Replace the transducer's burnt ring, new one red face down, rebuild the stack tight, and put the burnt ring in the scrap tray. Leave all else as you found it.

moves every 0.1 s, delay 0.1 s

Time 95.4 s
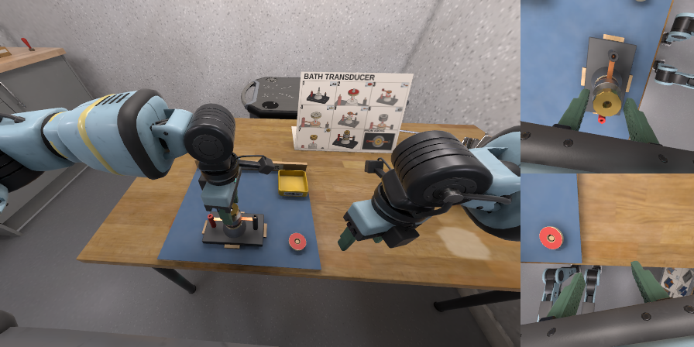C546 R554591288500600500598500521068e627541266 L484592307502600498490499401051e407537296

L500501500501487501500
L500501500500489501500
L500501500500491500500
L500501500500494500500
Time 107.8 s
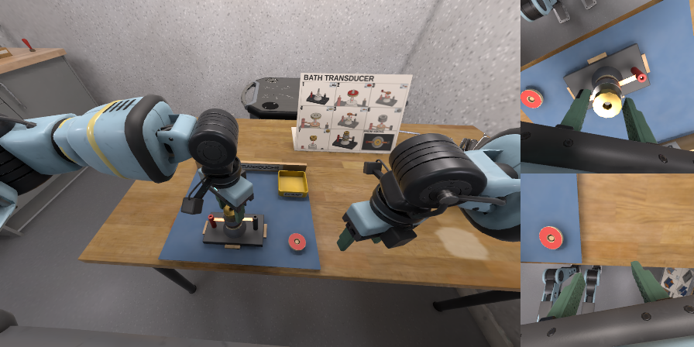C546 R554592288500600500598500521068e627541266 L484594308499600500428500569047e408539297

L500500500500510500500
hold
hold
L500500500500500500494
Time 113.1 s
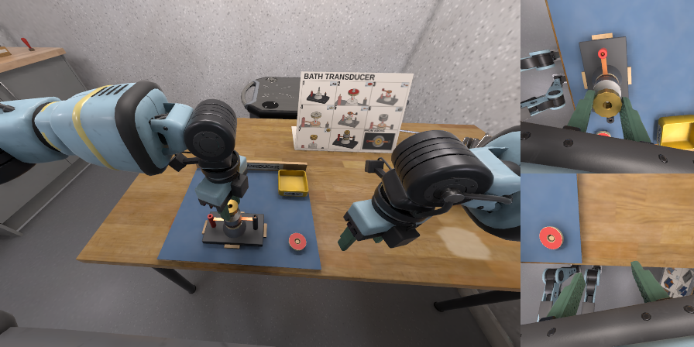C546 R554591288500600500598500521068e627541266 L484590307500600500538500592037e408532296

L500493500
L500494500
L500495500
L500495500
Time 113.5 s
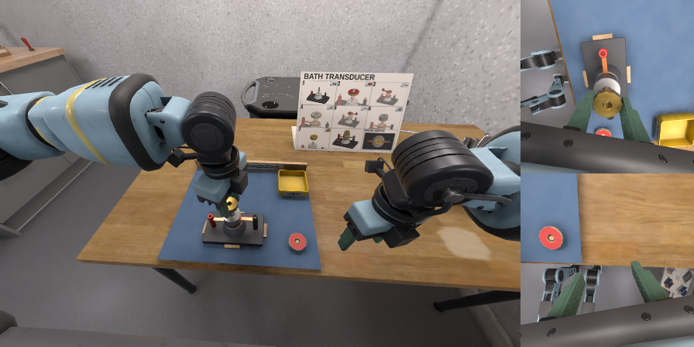C546 R554591288500600500598500521068e627541266 L484587307500600500539500592037e408531296

L500496500
L500497500
L500498500
hold
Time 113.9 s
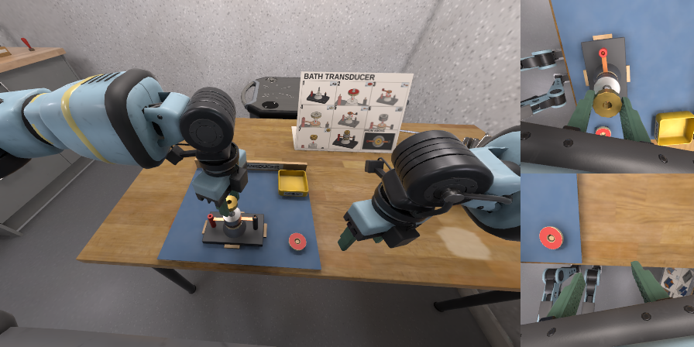C546 R554591288500600500598500521068e627541266 L484585307500600500538500592037e407530296

hold
L495500500500503500500
L489500499500506500500
L483501498500510500500
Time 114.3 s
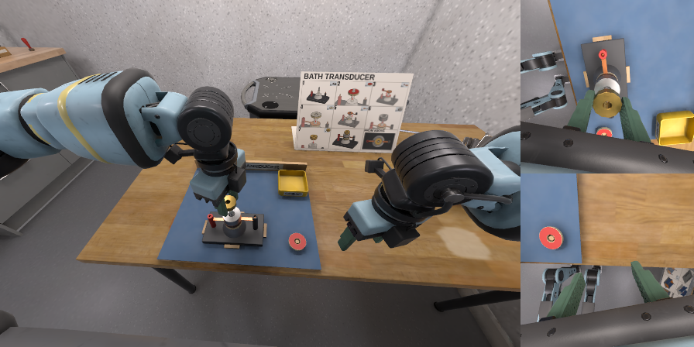C546 R554591288500600500598500521068e627541266 L483585307500600500541500591037e407530296

L478501498500514500500
L475501498500516500500
L473501498500516500500
L473501498500516500500e477500486
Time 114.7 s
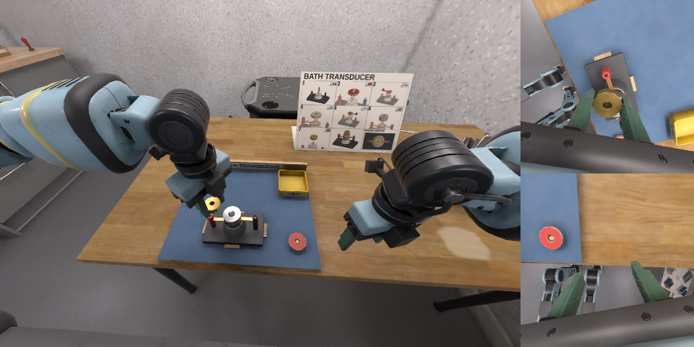C546 R554591288500600500598500521068e627541266 L473586306500600500559499581037e398532292

L474501499500516500500
L475501499500516500500
L474502498500517501500
L476503498500517501500
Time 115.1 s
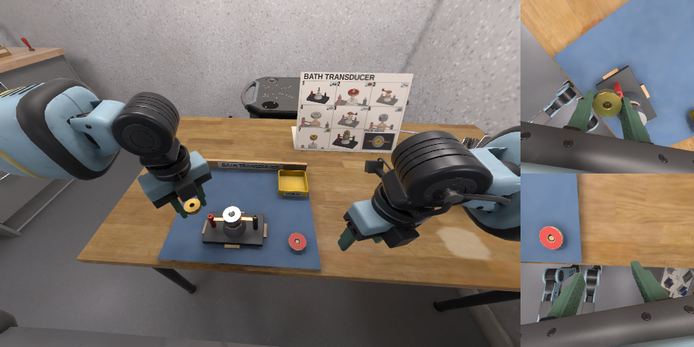C546 R554591288500600500598500521068e627541266 L461587306501600500577499564037e388533285

L478506498500516500500
L478514498500516500500
L479523498500516500500
L484532498500514500500
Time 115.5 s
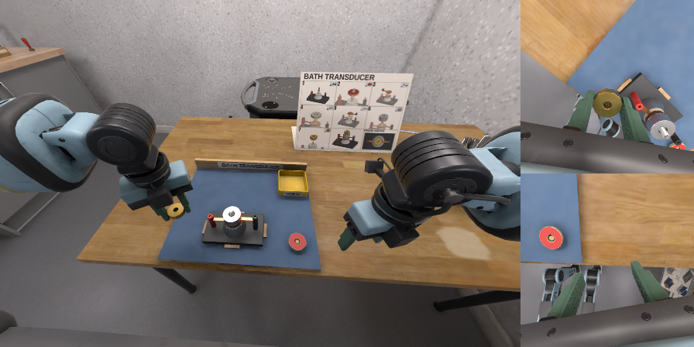C546 R554591288500600500598500521068e627541266 L452592305501600500591499542037e380536279

L489537499500511500500e493514493
L495536499500507500500e497512497
L499531499
L500524499
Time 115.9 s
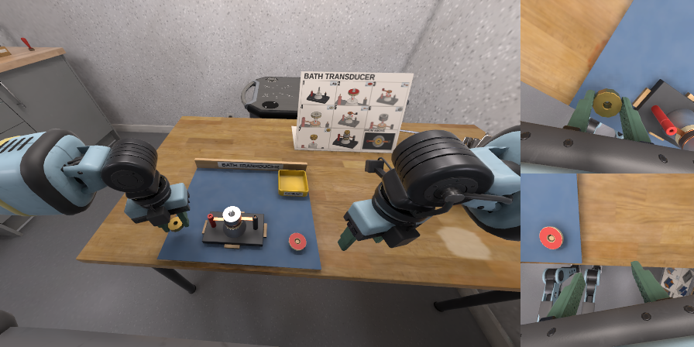C546 R554591288500600500598500521068e627541266 L448607304501600500596499529037e376542275

L500516500
L500508500
hold
hold
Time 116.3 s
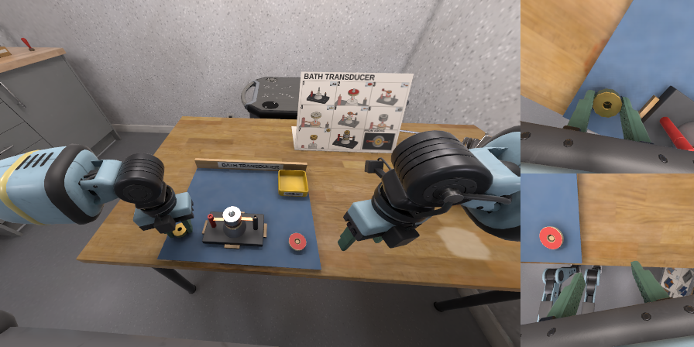C546 R554591288500600500598500521068e627541266 L448613304501600500596499529037e377546275

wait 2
L500501501
L500502501
L501503500
L501503500
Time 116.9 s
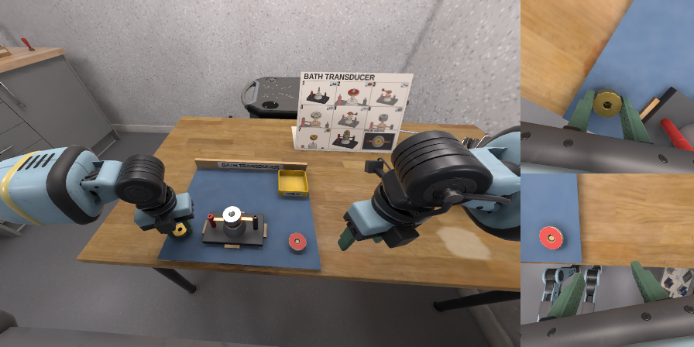C546 R554591288500600500598500521068e627541266 L448614304501600500596499529037e377546276

L500503500
L499503500
L500503500
L500500500
hold
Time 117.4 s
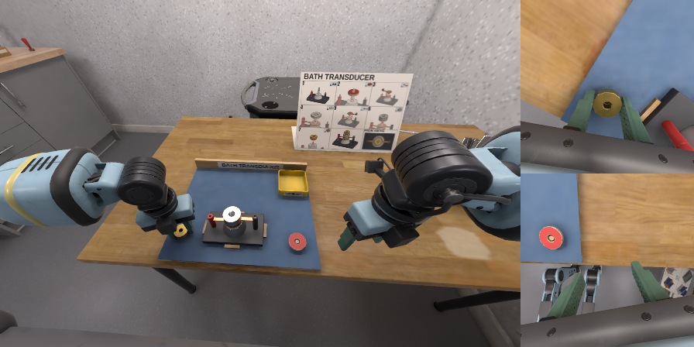C546 R554591288500600500598500521068e627541266 L448615304501600500596499529037e377547276

hold
hold
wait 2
L500500500500500500516
hold
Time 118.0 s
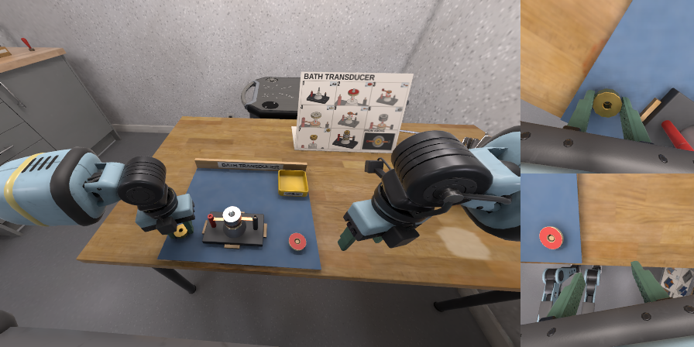C546 R554591288500600500598500521068e627541266 L448615304501600500596499529037e377547276

hold
hold
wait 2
L500492500
L500483500500500500505
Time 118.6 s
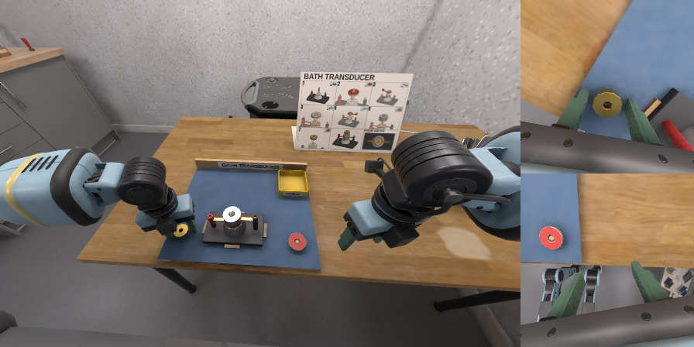C546 R554591288500600500598500521068e627541266 L448615304501600500596499529053e377547276

L500472501500501500500
L501465502500503501507
L504462502500509501500
L508462501500514500509
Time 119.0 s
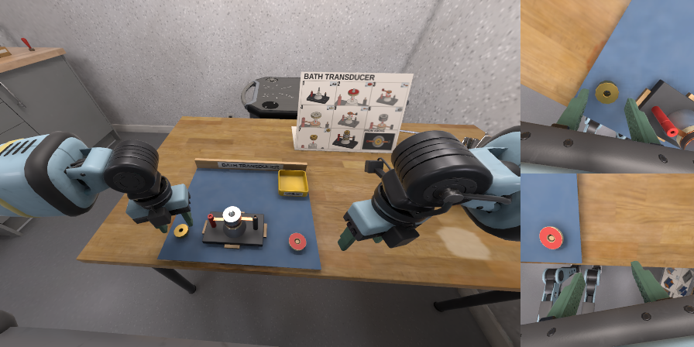C546 R554591288500600500598500521068e627541266 L448604305500600500596500527053e376543276

L511464501500516500500e507483507
L513469501499517500500e510481509
L516480501499517500500e512488511
L517491502500517500500
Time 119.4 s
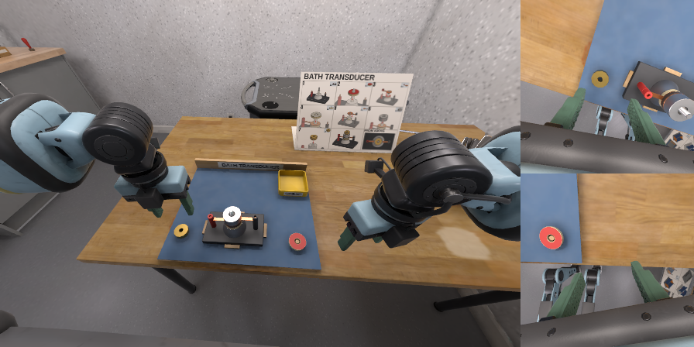C546 R554591288500600500598500521068e627541266 L452588305500600500600500504062e380535279

L519497502500517500500
L521498502500516500500
L522500501500516500500
L522500502500517500500
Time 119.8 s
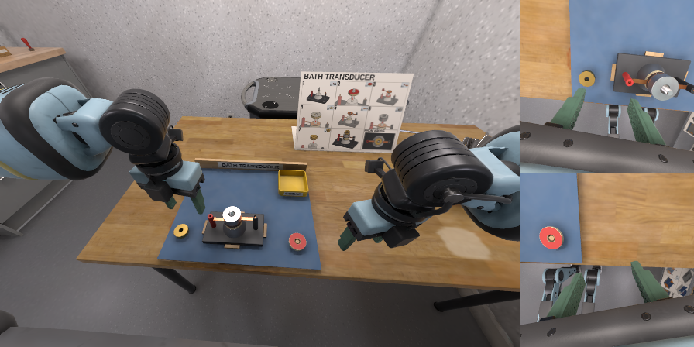C546 R554591288500600500598500521068e627541266 L460586306500600500598500479062e386534284

L522500502500517500500
L522500501500516500500
L523500501500516500500
L522500501500517500500e518496510
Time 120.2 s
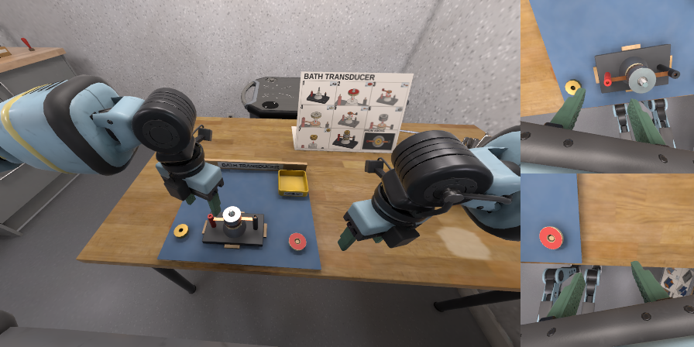C546 R554591288500600500598500521068e627541266 L470586306500600500589500455062e395534290

L521501502500517499500
L520502502501516499500
L518508501500515500500
L516513501500513500497
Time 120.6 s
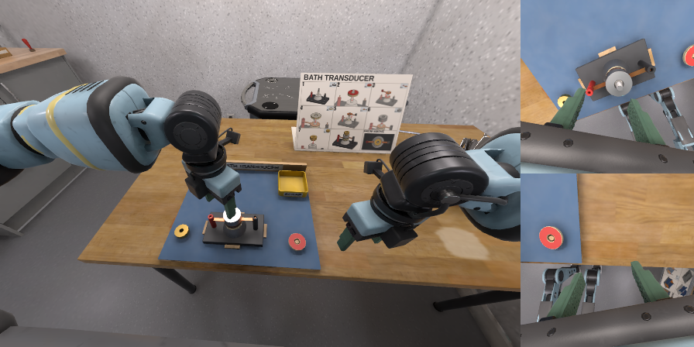C546 R554592288500600500598500521068e627541266 L479587307500600500575500434062e403535295

L510521501500507500497
L505526500
L501524500
L500518500
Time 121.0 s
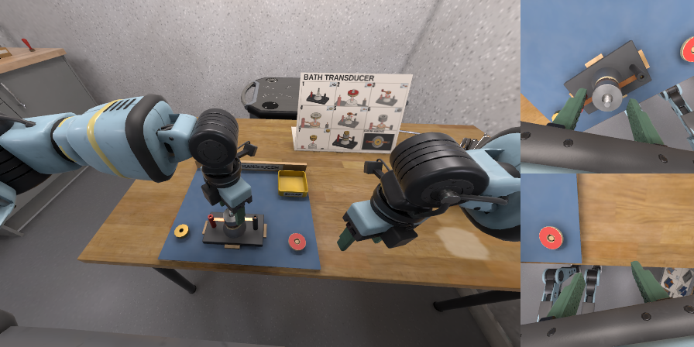C546 R554592288500600500598500521068e627541266 L484595308500600500567500425059e408539297

L500509500
L500503500
hold
hold
L500500500500500500492
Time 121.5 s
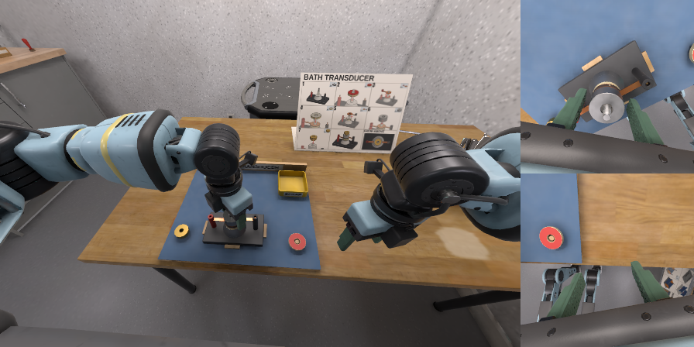C546 R554592288500600500598500521068e627541266 L484600308500600500567500426059e408542297

hold
L500500500500500500492
L500500500500500500492
L500500500500500500492
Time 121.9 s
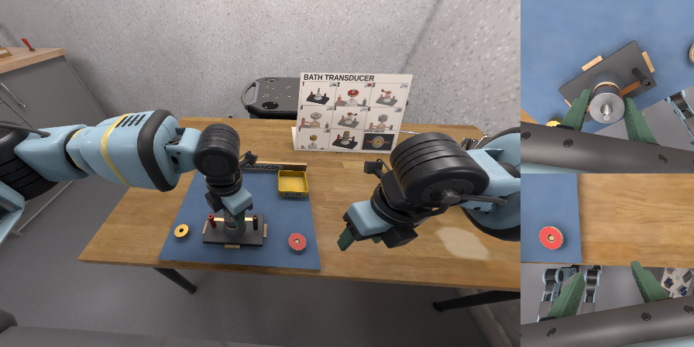C546 R554592288500600500598500521068e627541266 L484600308500600500567500426045e408542297

hold
hold
L500500500500500500492
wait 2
L500499500
L500498500
L500496500
L500494500
L500493500
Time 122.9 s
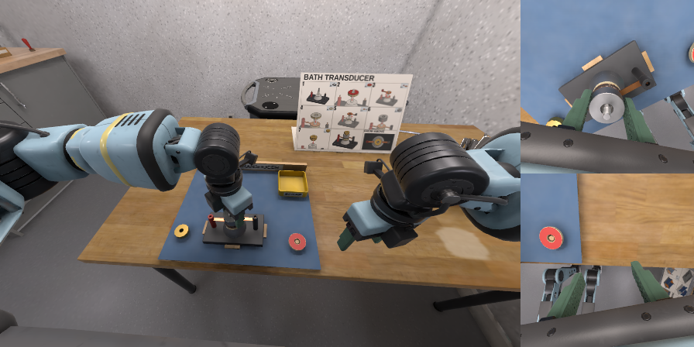C546 R554592288500600500598500521068e627541266 L484600307500600500567500426045e408542297

L500493500
L500493500
L500493499
L500493499
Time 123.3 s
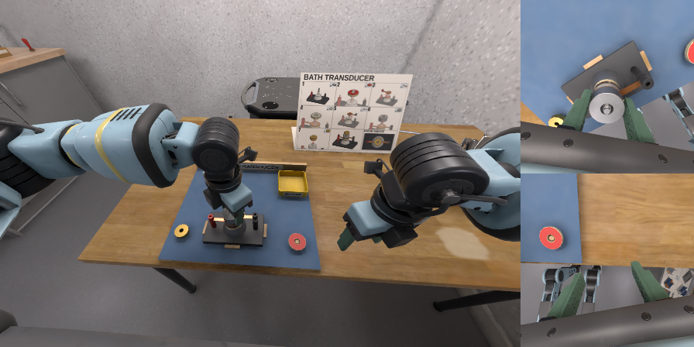C546 R554592288500600500598500521068e627541266 L484597308500600500567500426045e408541297

L500493500
L500494501
L500494500
L500494500e500492500
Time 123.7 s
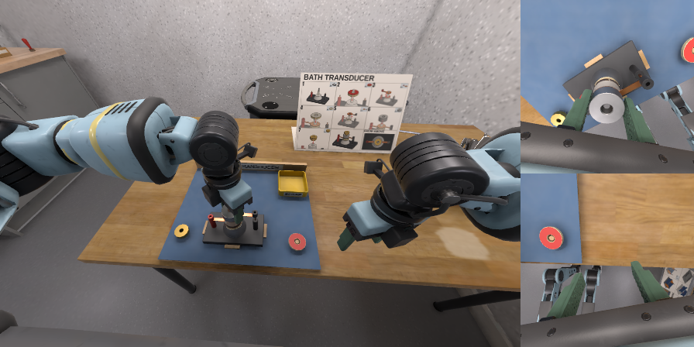C546 R554592288500600500598500521068e627541266 L484594307500600500567500426045e408539297

L500494500e500493500
L500494500
L500493500
L500493500
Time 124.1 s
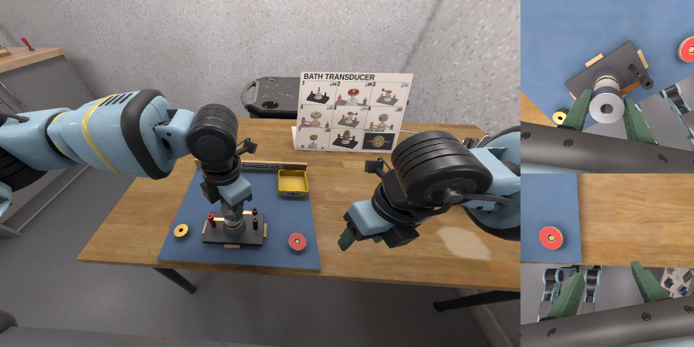C546 R554591288500600500598500521068e627541266 L484591307500600500567500426045e408537297

L500494500
L500494500
L500494500
L500495500
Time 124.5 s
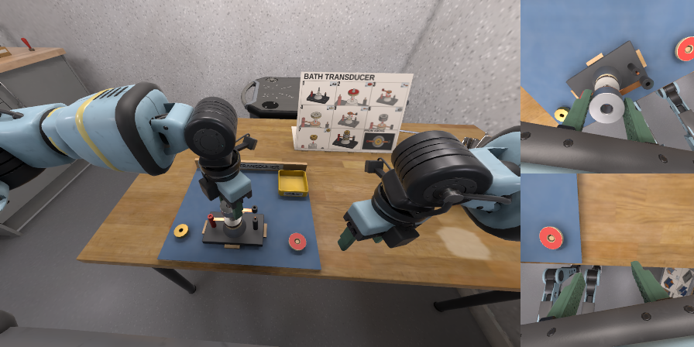C546 R554591288500600500598500521068e627541266 L484589307500600500567500426045e408535297

L500496500
hold
hold
L496499504
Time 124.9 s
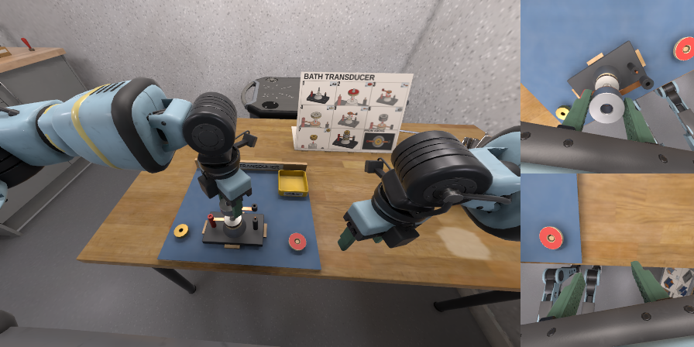C546 R554591288500600500598500521068e627541266 L484587307500600500567500426045e408535296

L491499508
L486500514
L482501518
L480500521
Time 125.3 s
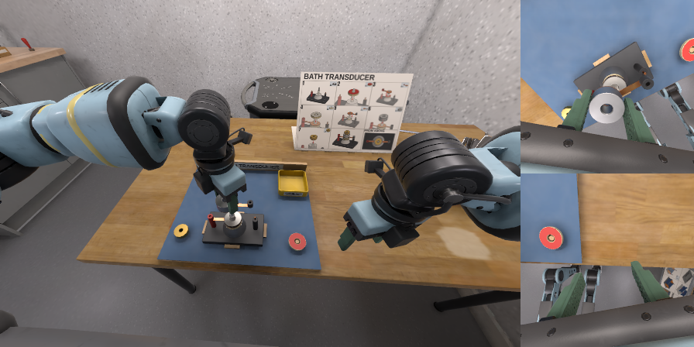C546 R554591288500600500598500521068e627541266 L480587311500600500567500426045e405535295

L479500522
L479500522
L479500522
L479501521e491498495
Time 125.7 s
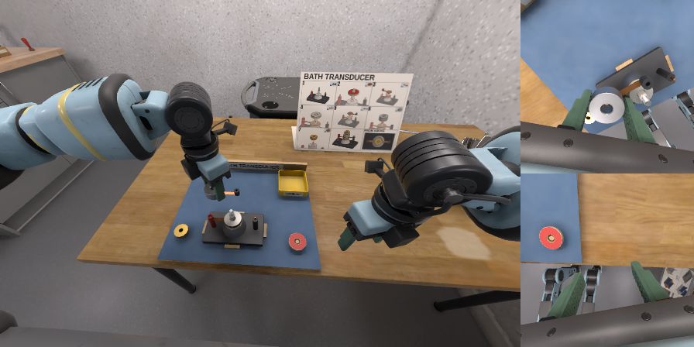C546 R554591288500600500598500521068e627541266 L472588320500600499567499426045e400537293

L479505520
L480510519
L483516517
L486521513
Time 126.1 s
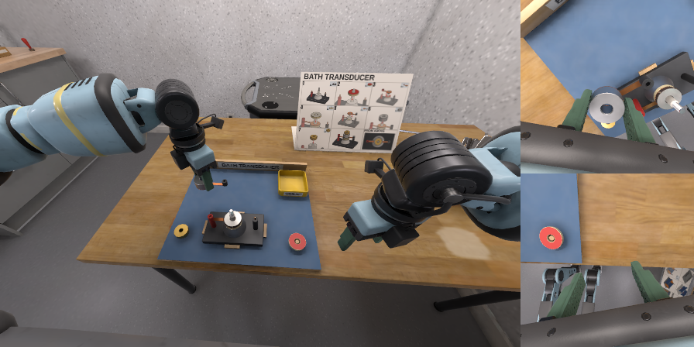C546 R554591288500600500598500521068e627541266 L463590329500600499567499426045e396538291

L489525509
L493528506
L495528504
L498526502e499509499
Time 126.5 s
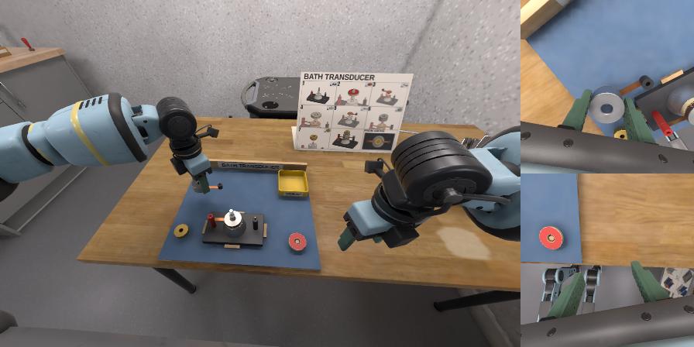C546 R554591288500600500598500521068e627541266 L458601334500600499567499426045e394543290

L499522501e502507501
L500517500e502506501
L500512499
L500505500
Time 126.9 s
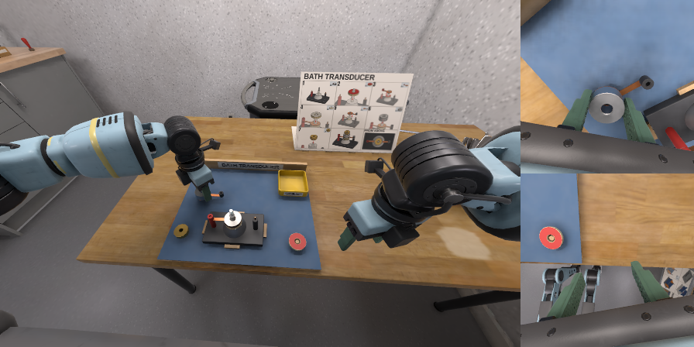C546 R554591288500600500598500521068e627541266 L457611334500600499567500426045e395547290

hold
hold
hold
L500500500
L500501500
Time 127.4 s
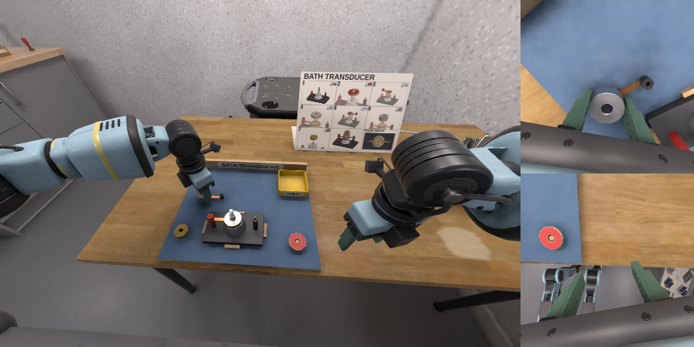C546 R554591288500600500598500521068e627541266 L457613334500600500567500426045e395547290

L500502500
L500502500
L500503499
L500503499
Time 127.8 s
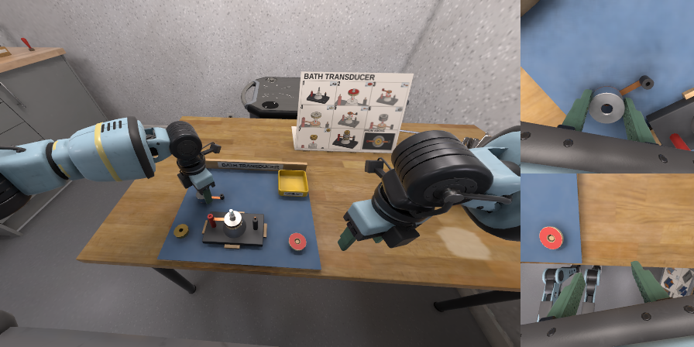C546 R554591288500600500598500521068e627541266 L457614334500600500567500426045e395548290

L500502500
L500502500
L500502500
L500499500
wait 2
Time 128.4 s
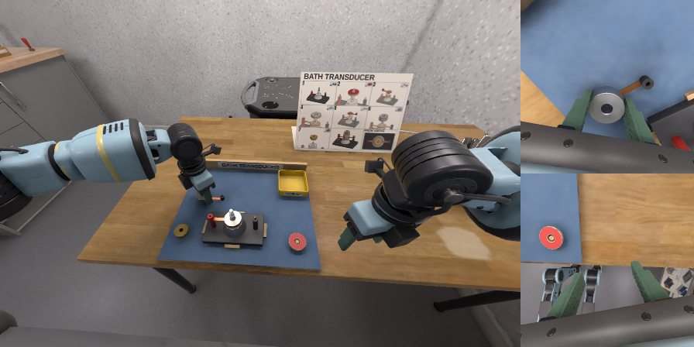C546 R554591288500600500598500521068e627541266 L457615334500600500567500426045e395549290

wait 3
L500500499
L500501499500500500514
L500501499500500500513
hold
hold
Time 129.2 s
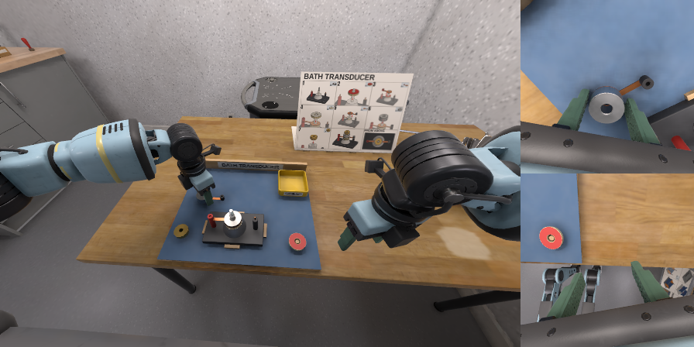C546 R554591288500600500598500521068e627541266 L457615334500600500567500426058e395549290

hold
hold
L500492500
L500482500500500500503
L500471500
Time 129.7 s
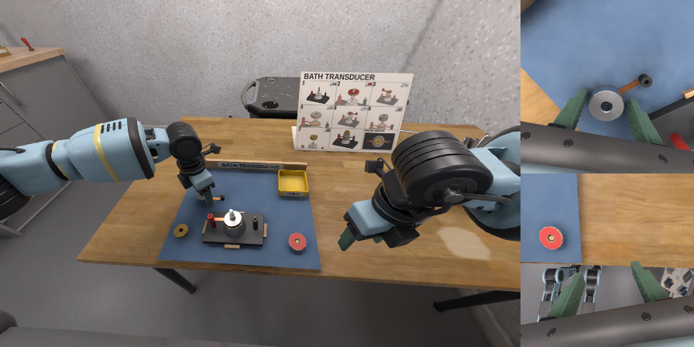C546 R554591288500600500598500521068e627541266 L457613334500600500567500426058e394548290

L498465498500500499500
L491466494499498494500
L483471490499495488505
L479476486498493485500e463495471
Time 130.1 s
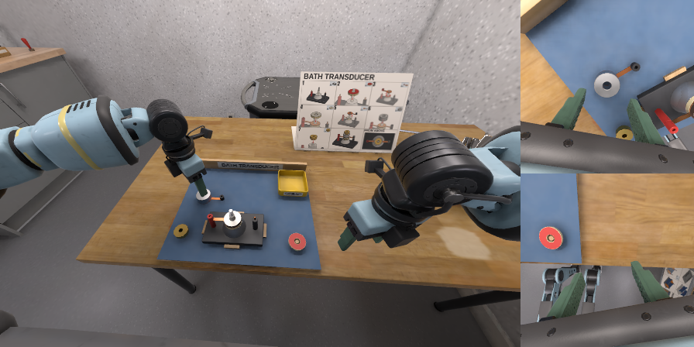C546 R554591288500600500598500521068e627541266 L454599332506600499568495427066e390543288

L479479484497493485500
L486485486496493485500
L493491489494494485500
L497495491493495485500
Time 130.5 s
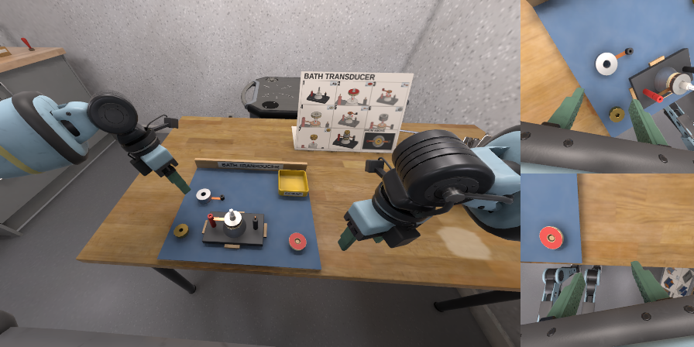C546 R554591288500600500598500521068e627540266 L447591326529596497572476435066e376542276

L500496493493495485500
L501496493492495485500
L502496492491495485500
L502497492492494485500
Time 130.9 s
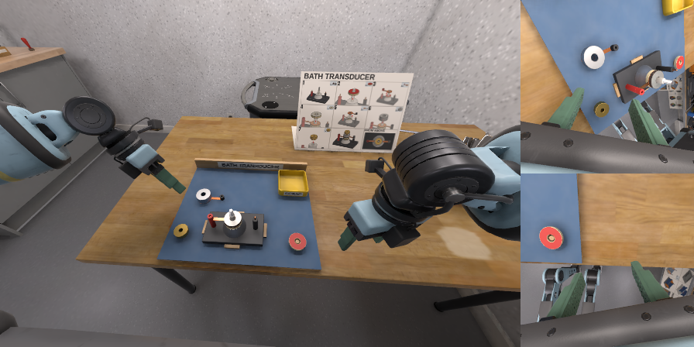C546 R554591288500600500598500521068e627540266 L447589322550586489569453445066e371545269

L502497492492494485500
L502496492492495485500
L501496492492495485500
L501496492493495485500e492503486
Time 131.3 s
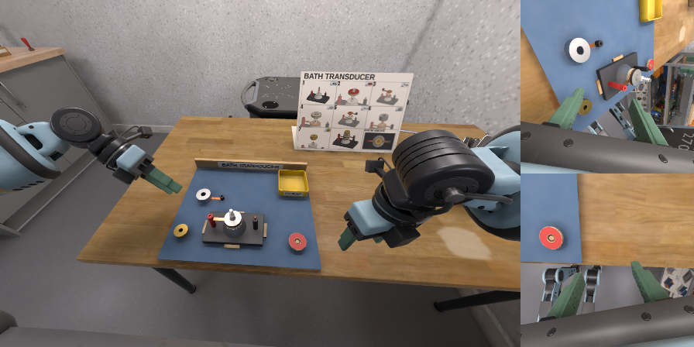C546 R554591288500600500598500521068e627540266 L448587319569571485560432457066e368549264

L501496493493495485500
L501496493492495485500
L501496493492495485500
L501496493492494485500
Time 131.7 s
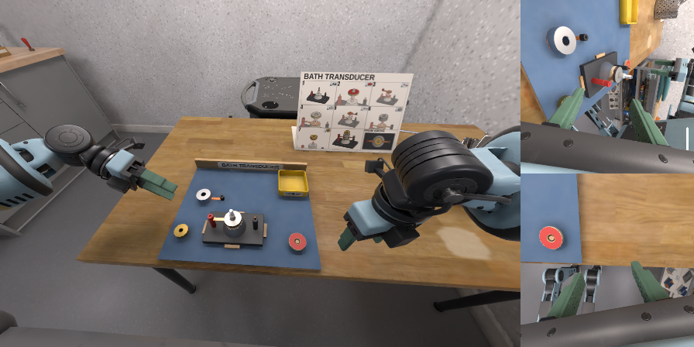C546 R554591288500600500598500521068e627541266 L448586316584551484545416470066e365551258

L500495492492495485500
L500495493492495485500
L500495494493495485500
L500496495493495487500
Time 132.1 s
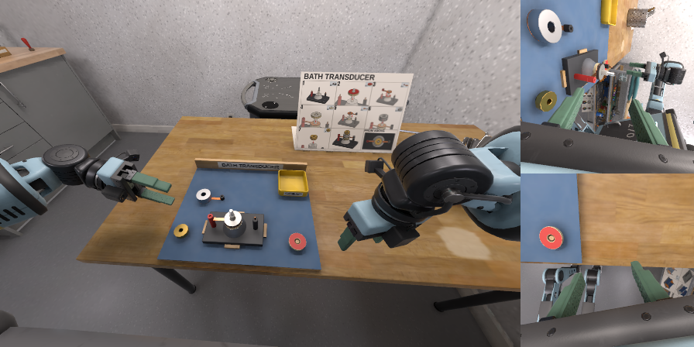C546 R554591288500600500598500521068e627541266 L448584313595529486527405484066e362554253

L500496495494496489500
L500496496495497490500e499515490
L500497496495497490500e501525488
L499498496495497490500e502527487
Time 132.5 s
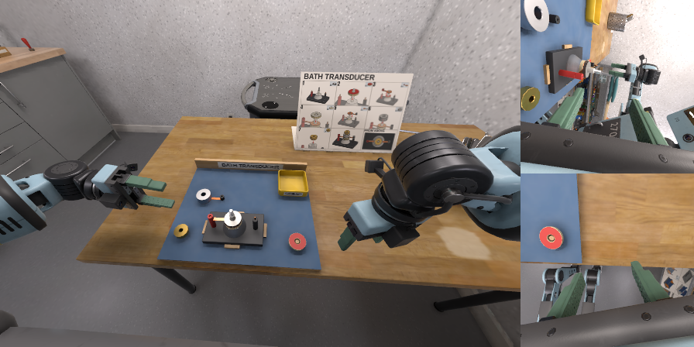C546 R554591288500600500598500521068e627541266 L448582311599512490511401493066e361557249

L499497497496497492500e502521488
L499498497496497494500e502517490
L499499498498498496500
hold
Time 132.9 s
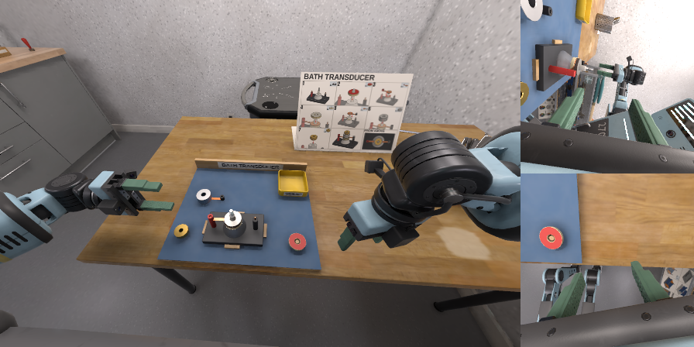C546 R554591288500600500598500521068e627541266 L447581309600501494501400500066e362567243

hold
hold
R492498502500503500500
R483495504500507500500
R474493507500510500500
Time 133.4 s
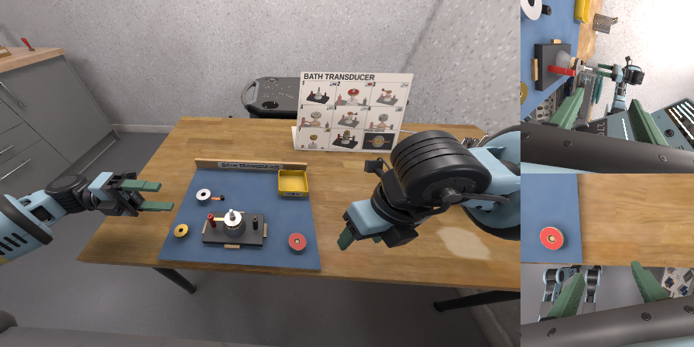C546 R552591288500600500598500519068e626541267 L447581309600500495500400499066e362567243

R468492509500513500500
R463491510500515500500
R461491511500516500500e464491527
R460493511500516500500e462491525
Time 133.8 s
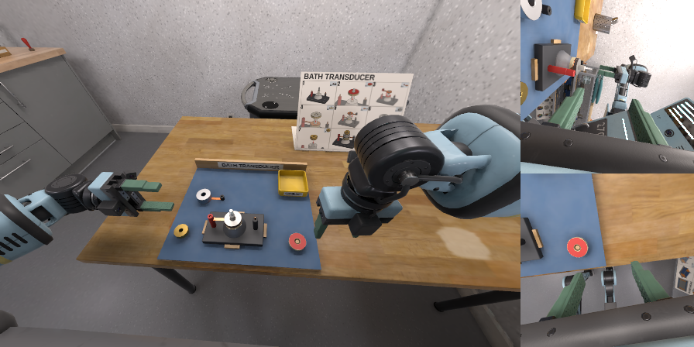C546 R539587292500600500600500500068e615539278 L448581309600500495500400500066e362567243

R460495511500516500497e462493522 L500500500
R460497511500516501500
R460498511501515501500
R460500511501515500500
